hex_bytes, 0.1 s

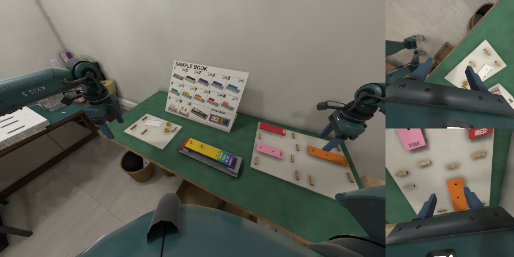R 529 390 339, -1 100 0, 44 0 90, 66. L -297 335 363, 0 100 0, -1 0 100, 80. Base. Camera 1367, 0 68 73, 100 0 0

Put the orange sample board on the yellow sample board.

76184283D800800800668800800800800800800457800800800
